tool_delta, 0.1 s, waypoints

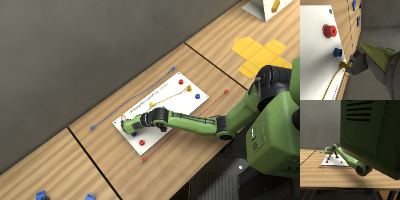R -187 1055 491, -51 64 58, -76 -2 -65, 3, tips 18 33 124, 16 57 125, 7 45 62, -10 43 56. Base. Camera 1104, -6 86 50, 100 6 0

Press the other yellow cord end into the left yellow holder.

R499500499501501500497t502510497i501491497m500500501r500500500 B500500500
